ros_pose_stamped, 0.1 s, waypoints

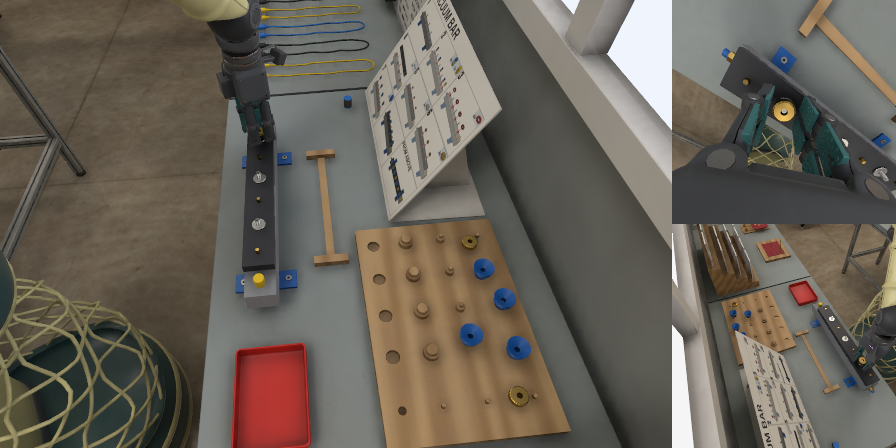R 703 -39 105, 0 0 -100, -12 -99 0, 35. Camera 485 -692 668, 31 52 -80, 84 -54 -3
pose: {position: {x: 0.7026, y: -0.0387, z: 0.1048}, orientation: {x: 0.998, y: -0.062, z: -0.002, w: 0.000}}
gripper: {position: 0.0353}

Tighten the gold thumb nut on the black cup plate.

pose: {position: {x: 0.7023, y: -0.0389, z: 0.1040}, orientation: {x: 0.998, y: 0.058, z: -0.002, w: 0.000}}
